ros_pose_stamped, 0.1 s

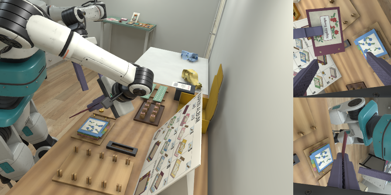R 380 -295 207, -51 54 -67, -49 46 74, 2. L 376 -183 235, 36 -38 -85, -60 60 -52, 116. Base. Camera 426 -960 620, 18 86 -47, 98 -12 14
right_pose: {position: {x: 0.3802, y: -0.2953, z: 0.2071}, orientation: {x: 0.356, y: -0.842, z: -0.380, w: 0.142}}
right_gripper: {position: 0.0019}
left_pose: {position: {x: 0.3761, y: -0.1825, z: 0.2347}, orientation: {x: -0.365, y: 0.890, z: -0.254, w: 0.097}}
left_gripper: {position: 0.1156}
base: {forward: 0.0000, left: 0.0000, turn_left: 0.000}

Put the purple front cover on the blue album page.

right_pose: {position: {x: 0.3683, y: -0.2805, z: 0.2042}, orientation: {x: 0.322, y: -0.834, z: -0.419, w: 0.158}}
right_gripper: {position: 0.0000}
left_pose: {position: {x: 0.3811, y: -0.2012, z: 0.2323}, orientation: {x: -0.337, y: 0.892, z: -0.283, w: 0.105}}
base: {forward: -0.0002, left: 0.0000, turn_left: 0.000}
